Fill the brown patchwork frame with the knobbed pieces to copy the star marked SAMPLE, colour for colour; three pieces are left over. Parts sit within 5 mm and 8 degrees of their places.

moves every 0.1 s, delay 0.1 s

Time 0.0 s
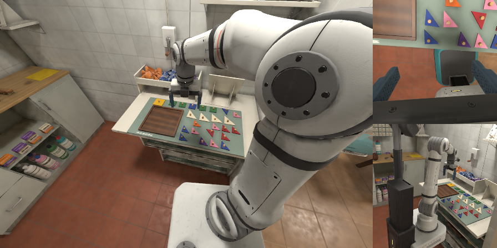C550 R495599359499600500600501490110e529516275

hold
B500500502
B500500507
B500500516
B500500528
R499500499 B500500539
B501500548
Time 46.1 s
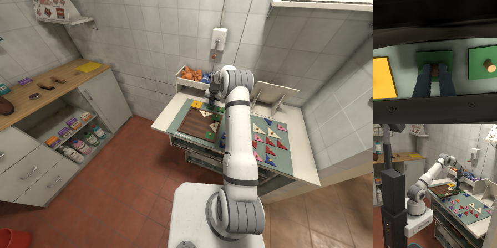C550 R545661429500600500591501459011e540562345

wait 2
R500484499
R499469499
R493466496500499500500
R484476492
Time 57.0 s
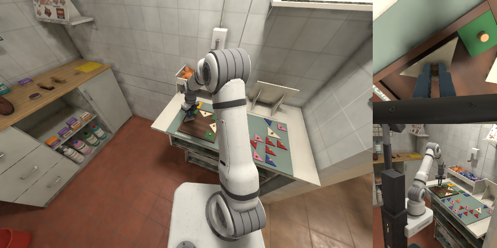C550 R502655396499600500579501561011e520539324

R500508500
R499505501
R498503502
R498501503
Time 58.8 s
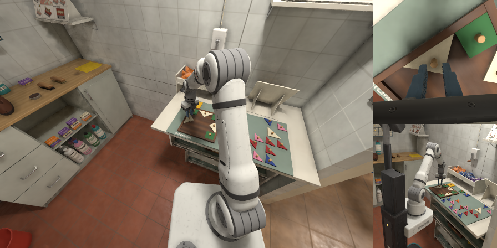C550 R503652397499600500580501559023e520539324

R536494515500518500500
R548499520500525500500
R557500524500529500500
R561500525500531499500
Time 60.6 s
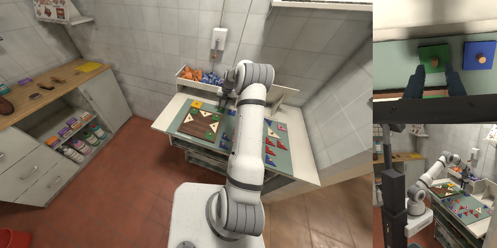C550 R563653421499600501591501460030e549554338

R499515500
R499516500
R500512500
R500507499
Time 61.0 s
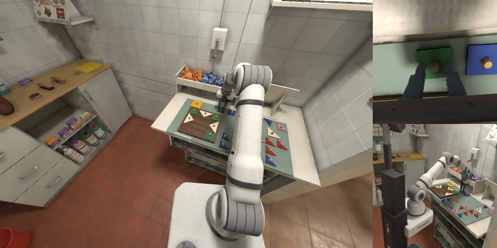C550 R563659421499600500591501460030e549556340

hold
hold
R500500500
R500500500500500500471
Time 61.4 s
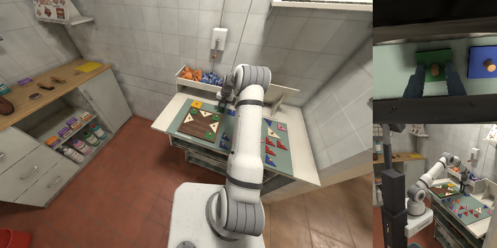C550 R563661421499600501591501460030e549557340

hold
hold
hold
hold
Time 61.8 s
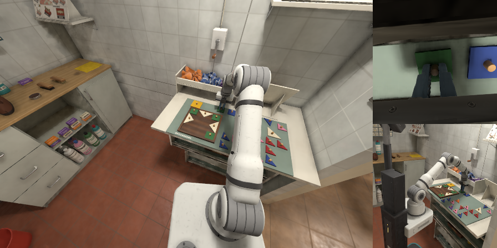C550 R563661421499600501591501460011e549557340

hold
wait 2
R500481500
R499464500
R493462496
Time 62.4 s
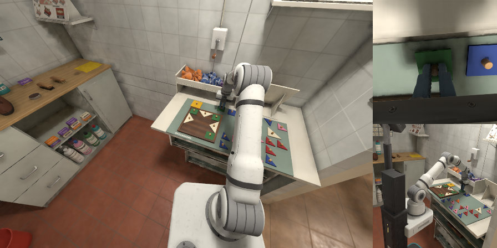C550 R563656421499600501591501460011e549555339

R485474491
R472486482
R460495473500501500500
R450500465
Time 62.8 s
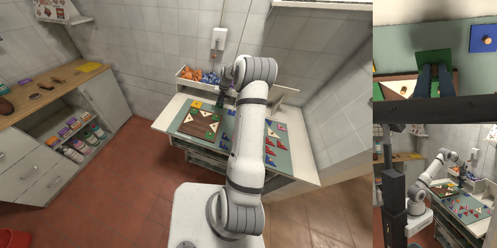C550 R554646416499600501591501459011e545547333

R444501461499501500500
R442500460
R442500460500501500500
R442501461
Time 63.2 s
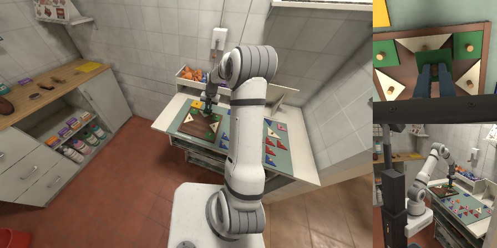C550 R533647402500600501591500458011e534537324

R443502461
R445505463499501501500
R450508466
R460510473
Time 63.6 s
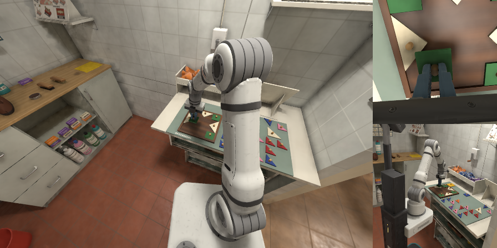C550 R506648384500600501590500457011e524531314

R472510481
R486508491
R496505497
R500503500
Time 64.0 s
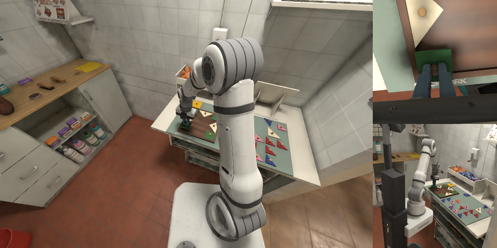C550 R496652377500600500590500457011e518530312

R500501500
hold
hold
R501505500
R501510500
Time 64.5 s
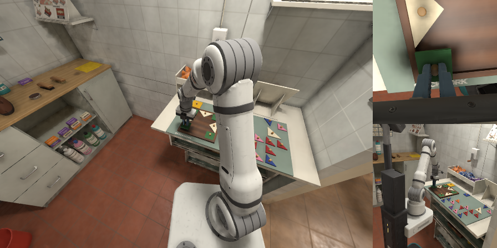C550 R496653377499600500590501457011e518531312

R501513500
R501511500
R500508500
R498505500
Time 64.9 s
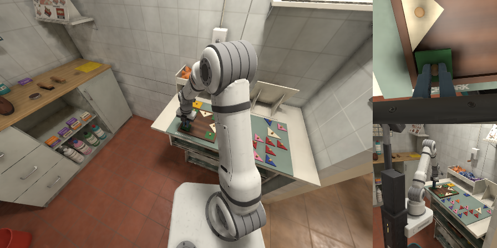C550 R496657377499600500590501457011e517533315

R496503499
R496502498
R497501499
hold
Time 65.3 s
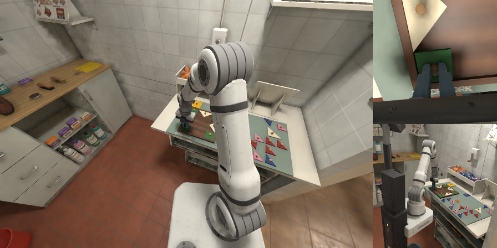C550 R495659377499600500590501457011e516533316

R500500500500501500500
hold
hold
R500500500500500500514
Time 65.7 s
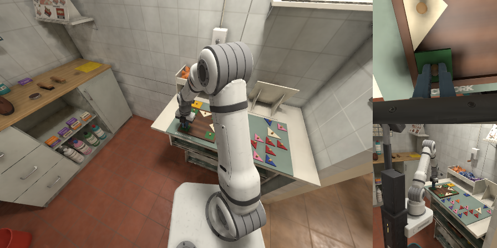C550 R495659377499600500590501456011e516533316

R500500500500500500512
hold
hold
R500497500
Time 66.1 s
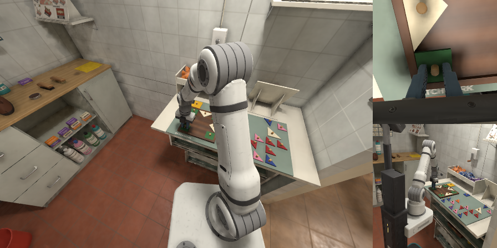C550 R495659377499600500590501456023e516533316

R500486499
R502475499
R508474499500499500500
R516480500500498500507
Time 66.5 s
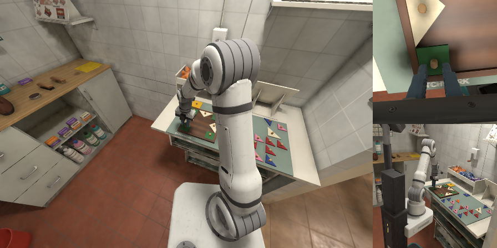C550 R496652377499600501590501456023e517531313

R530490499500496500500
R545497497500495500500
R557500495500493500500
R564500495500492499500
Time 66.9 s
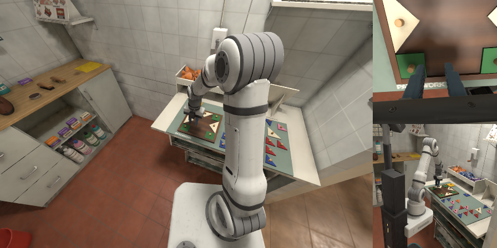C550 R510649376499600501592501462030e524527308

R568501493500492499500
R570502492500492499500
R570502493500492499500
R569500495500492499500
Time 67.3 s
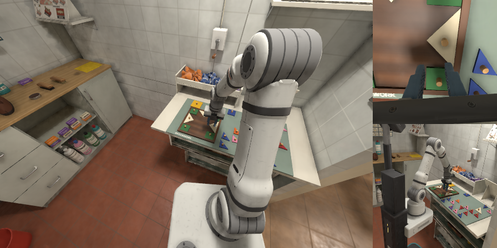C550 R539649372499600501596501473030e535525306

R568499495500492499500
R568499494500492499500
R568499494500492499500
R568499494500493499500
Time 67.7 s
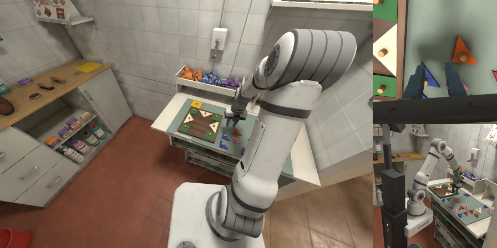C550 R568649370499600501599501485030e547526305

R569499494499492499500
R570500495499492499500
R570503496500492499500
R570505495500492500500
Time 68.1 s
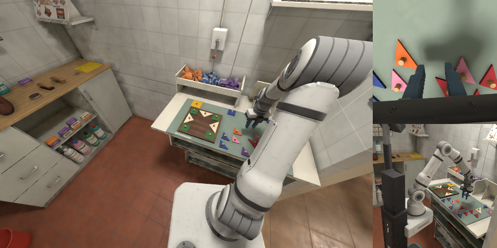C550 R593649367499600500600501495030e560529305

R568506495500492500500
R565506494500493499500
R553507496500494499500
R538507497500496499500
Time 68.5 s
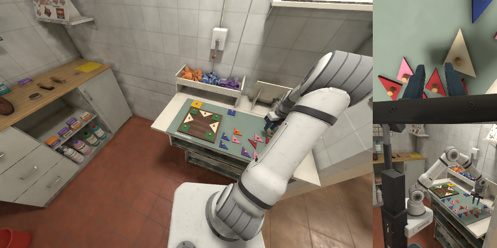C550 R625651363499600500600501507030e575536307

R521506500500497499500
R509504500
hold
R501500500
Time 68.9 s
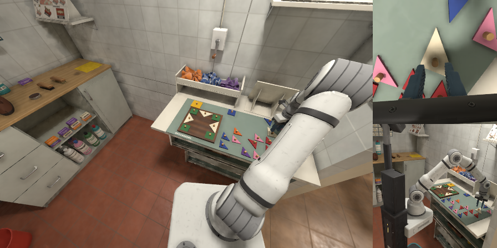C550 R633653363499600500599501511030e581540308

hold
R500500500
R500501500
R499507500
R499514500
R500516500
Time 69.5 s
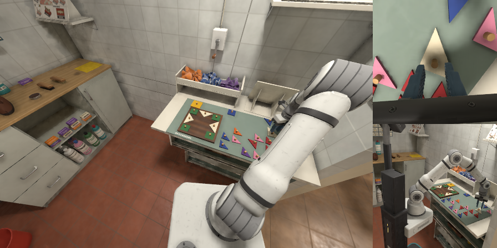C550 R633655363499600500599501511030e582540309

R500514500
R500509499
R500505499
R500502500
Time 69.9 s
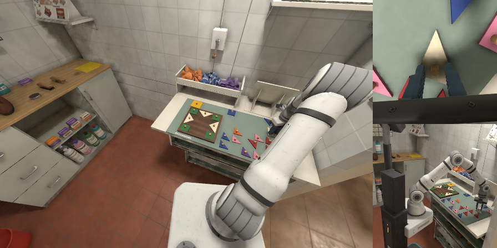C550 R633661363499600500599501511030e583543311

hold
R500500500500500500471
hold
hold
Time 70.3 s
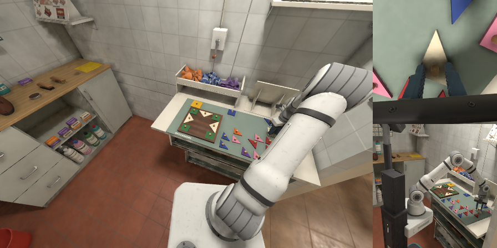C550 R633661363499600500599501511029e584543311

hold
hold
hold
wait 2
R501481500
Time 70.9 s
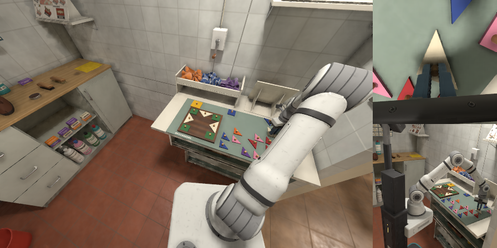C550 R633661363499600500599501511011e584543311

R500465501500501500500
R493464500500504500500
R484475500500509500500
R469486500500517500500
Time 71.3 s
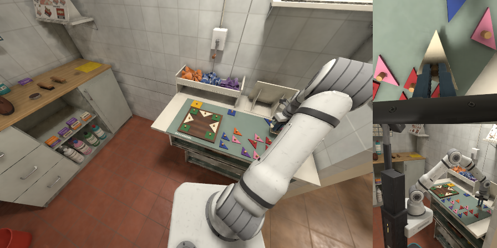C550 R632650363499600500600501508011e580538308

R454493500500525500500
R442497502500532500500
R435498503500537501500
R432498503500539501500
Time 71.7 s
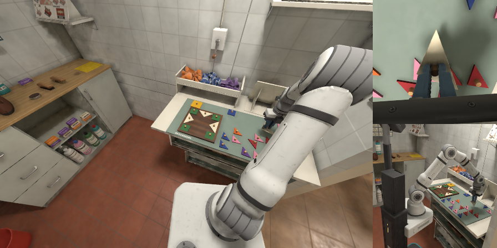C550 R614646364500600501596500474011e569531304

R431499503500539501500
R431500502500539501500
R432500501500539501500
R433499501500539501500
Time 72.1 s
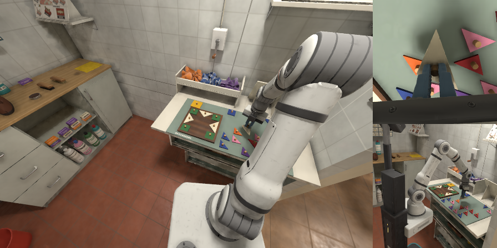C550 R585646366500600501567500425011e555526302

R433499502500539501500
R433500502500538501500
R432501502500538501500
R431502502500539501500
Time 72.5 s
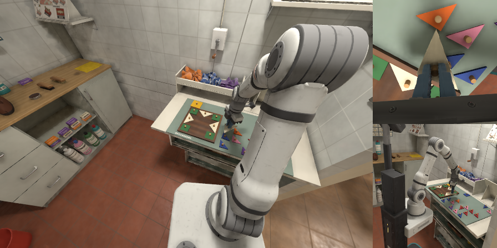C550 R557646366501600500516500401011e543523300

R431504502500539500500
R435507503500537500500
R442511503501533501500
R456512503501526501500
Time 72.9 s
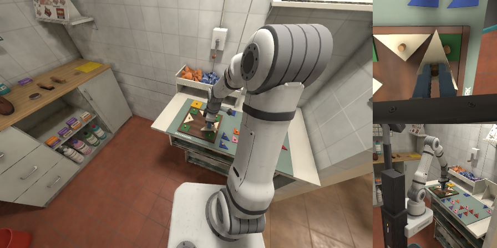C550 R532647367502600500467501406011e532523302

R470510502500518501500
R484508501500510501500
R495506501
hold
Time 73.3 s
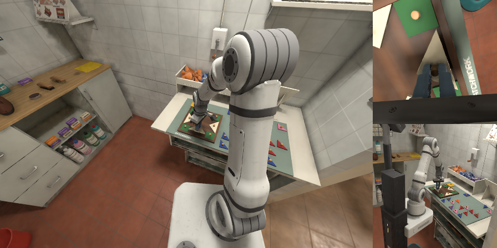C550 R515652368501600500437501423011e526526305

hold
hold
R499506500
R498511500
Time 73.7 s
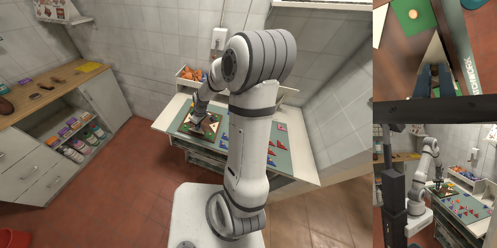C550 R515653368501600500436501423011e526526306

R499514501
R500512500
R500509499
R500505498
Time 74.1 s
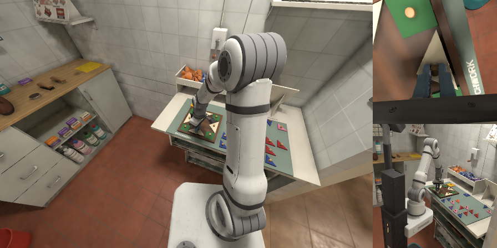C550 R514658368501600500436501423011e525528310

R500503497
R499501497
hold
hold
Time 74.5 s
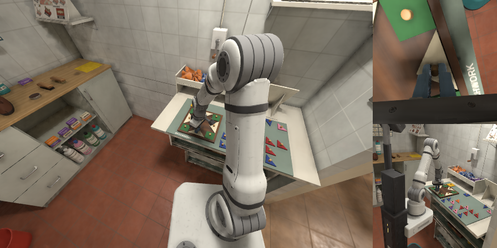C550 R514660367501600500436501423011e525528310

R500500500
hold
R500500500500500500514
R500500500500500500511
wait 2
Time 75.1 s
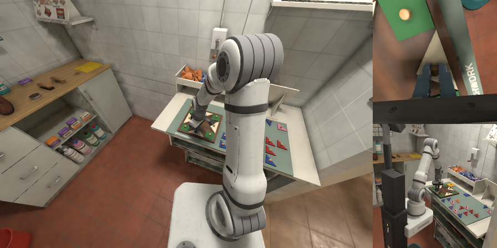C550 R514660367501600500436501423011e525528310

R500497500
R500486500
R501474501
R507473500
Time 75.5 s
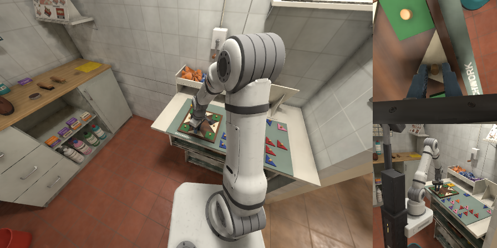C550 R514657367501600500436501423022e525527308

R516480500500500500507
R531490502
R546497504
R558500504499501500500
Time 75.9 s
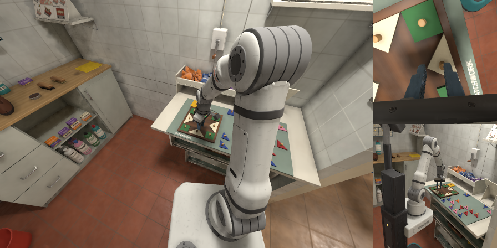C550 R521649368501600501436501423029e529524303

R565500504
R569499504500501499500
R570500504500502499500
R569501505
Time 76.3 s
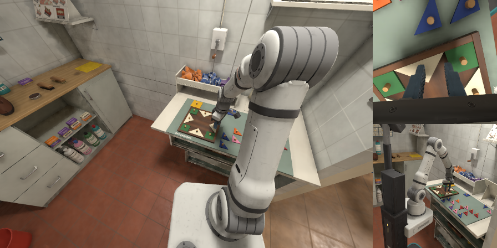C550 R548649369500600500435500424029e540524304

R569502505
R570502504500501499500
R571501504
R571501506500501499500
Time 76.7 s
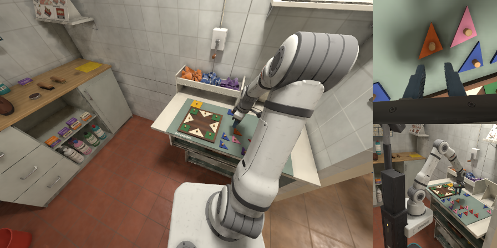C550 R577649370500600500434500425029e553528307

R570500507500501499500
R570500507500501499500
R570500506
R570500505500501499500
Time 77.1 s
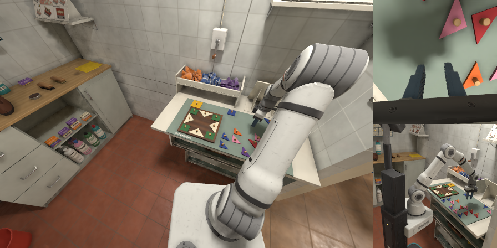C550 R607649372500600500433500426029e567534310

R569501505
R568504505501502499500
R564506504
R552507503
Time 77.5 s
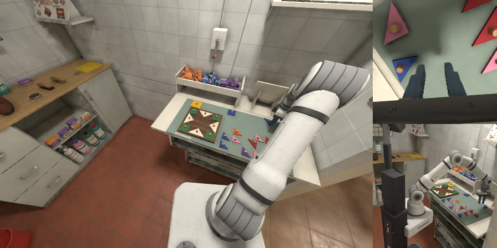C550 R636650374500600500431500427029e583545314

R538507502
R522506501
R510504501
R503502501500501500500
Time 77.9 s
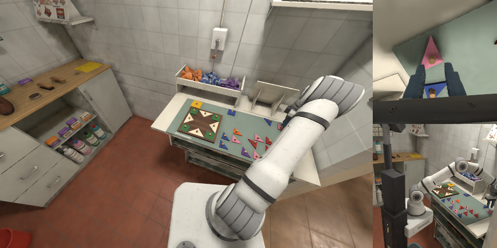C550 R653653374501600500431501428029e592554316

hold
hold
hold
R499506500
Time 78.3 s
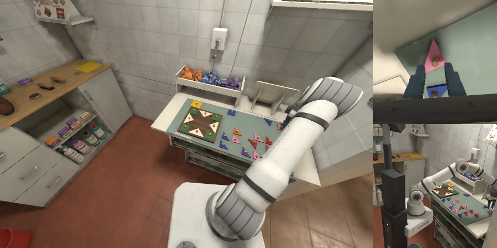C550 R654653375500600500430501428029e593555316

R499514500
R499517500
R500514500
R500510500
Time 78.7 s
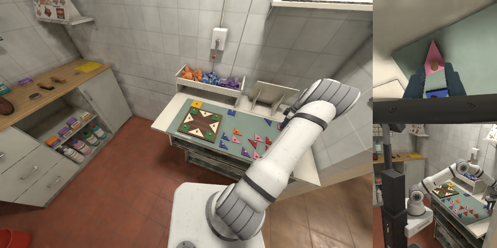C550 R654658375500600500430501428029e594557317

R501505500
hold
R500500500
R500500500500500500471
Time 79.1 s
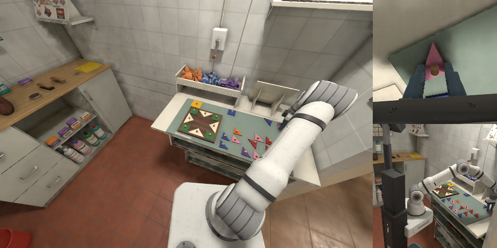C550 R654661375500600500430501428029e595558318

hold
hold
hold
hold
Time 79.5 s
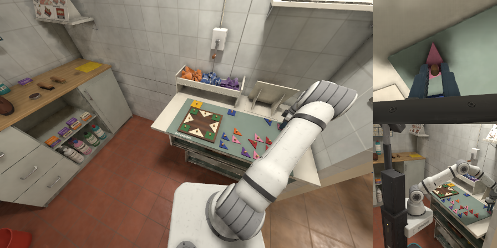C550 R654661375500600500430501428018e595558318

hold
hold
hold
R500481500
R500464500500499500500
